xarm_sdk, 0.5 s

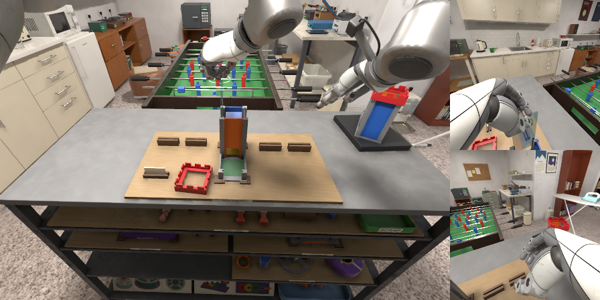R 632 -250 248, 38 43 -82, 73 -69 -3, 38, tips 14 24 134, 26 78 135, 7 78 135, -11 43 72. L 713 8 283, 56 -6 -83, -12 -99 -1, 0, tips 18 -46 133, 24 -61 133, 6 -60 132, -11 -43 71. Camera 141 -2 485, 78 0 -63, 0 -100 0
right.set_servo_cartesian([631.9, -249.8, 248.3, -178.1, -35.2, 45.6])
right.set_gripper_position(312)
right.move_thumb(14.1, 23.7, 134.3)
right.move_index(25.7, 77.8, 135.3)
right.move_middle(6.7, 78.1, 134.9)
right.move_ring(-10.9, 43.4, 71.8)
left.set_servo_cartesian([713.1, 8.3, 282.8, -179.1, -34.4, -7.4])
left.set_gripper_position(0)
left.move_thumb(17.9, -46.0, 133.1)
left.move_index(24.5, -61.3, 133.3)
left.move_middle(6.2, -59.9, 131.5)
left.move_ring(-10.9, -43.5, 71.2)

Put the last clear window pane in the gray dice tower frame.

right.set_servo_cartesian([632.1, -249.8, 248.1, -178.1, -35.1, 45.6])
right.set_gripper_position(313)
right.move_thumb(14.5, 24.5, 134.3)
right.move_index(25.2, 78.3, 135.4)
right.move_middle(6.7, 78.7, 135.0)
right.move_ring(-10.9, 43.4, 71.9)
left.set_servo_cartesian([712.7, 8.7, 182.5, -179.1, -34.3, -6.9])
left.move_thumb(22.7, -67.3, 123.5)
left.move_index(23.6, -51.9, 129.3)
left.move_middle(5.8, -51.3, 127.0)
left.move_ring(-10.9, -43.5, 71.3)
